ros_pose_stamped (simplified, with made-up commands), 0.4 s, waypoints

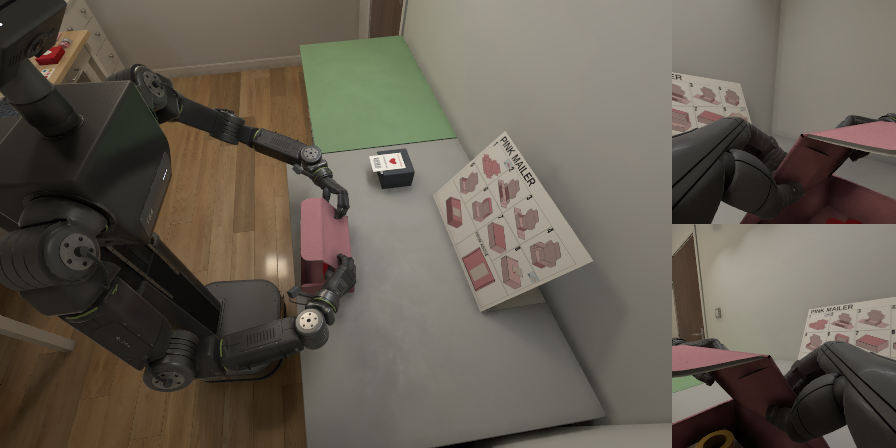R 504 -71 128, -7 85 -53, 84 34 42, 4, tips 15 33 103, 18 50 104, 3 50 104, -10 49 102, -23 49 92. L 503 75 130, -8 -84 -53, -84 35 -42, 5, tips 15 -31 103, 18 -49 105, 3 -49 104, -11 -47 102, -23 -47 91. Base. Camera 503 -453 867, 1 56 -83, 100 -5 -3
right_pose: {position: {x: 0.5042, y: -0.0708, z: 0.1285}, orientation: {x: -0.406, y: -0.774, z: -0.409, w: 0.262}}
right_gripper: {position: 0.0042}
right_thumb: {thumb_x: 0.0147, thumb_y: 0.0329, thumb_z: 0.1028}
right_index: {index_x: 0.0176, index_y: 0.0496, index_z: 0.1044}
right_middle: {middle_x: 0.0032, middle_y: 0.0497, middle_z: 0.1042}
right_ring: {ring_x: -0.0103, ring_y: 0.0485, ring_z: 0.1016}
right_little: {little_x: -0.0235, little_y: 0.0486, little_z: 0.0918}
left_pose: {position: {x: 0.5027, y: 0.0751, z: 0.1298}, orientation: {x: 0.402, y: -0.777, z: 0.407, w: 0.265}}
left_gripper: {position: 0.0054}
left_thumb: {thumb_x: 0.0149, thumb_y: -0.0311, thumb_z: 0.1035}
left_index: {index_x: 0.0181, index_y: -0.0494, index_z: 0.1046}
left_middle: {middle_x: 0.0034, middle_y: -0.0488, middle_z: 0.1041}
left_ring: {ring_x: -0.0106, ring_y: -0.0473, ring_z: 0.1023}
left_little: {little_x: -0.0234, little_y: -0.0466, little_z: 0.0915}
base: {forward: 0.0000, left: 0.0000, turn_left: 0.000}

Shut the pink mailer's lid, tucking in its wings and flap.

right_pose: {position: {x: 0.5091, y: -0.0793, z: 0.1355}, orientation: {x: -0.433, y: -0.776, z: -0.374, w: 0.265}}
right_gripper: {position: 0.0058}
right_thumb: {thumb_x: 0.0147, thumb_y: 0.0317, thumb_z: 0.1028}
right_index: {index_x: 0.0176, index_y: 0.0493, index_z: 0.1043}
right_middle: {middle_x: 0.0032, middle_y: 0.0510, middle_z: 0.1041}
right_ring: {ring_x: -0.0104, ring_y: 0.0496, ring_z: 0.1019}
right_little: {little_x: -0.0235, little_y: 0.0496, little_z: 0.0918}
left_pose: {position: {x: 0.5084, y: 0.0851, z: 0.1360}, orientation: {x: 0.429, y: -0.779, z: 0.370, w: 0.269}}
left_gripper: {position: 0.0086}
left_thumb: {thumb_x: 0.0146, thumb_y: -0.0290, thumb_z: 0.1030}
left_index: {index_x: 0.0181, index_y: -0.0516, index_z: 0.1042}
left_middle: {middle_x: 0.0034, middle_y: -0.0521, middle_z: 0.1041}
left_ring: {ring_x: -0.0108, ring_y: -0.0509, ring_z: 0.1020}
left_little: {little_x: -0.0234, little_y: -0.0509, little_z: 0.0915}
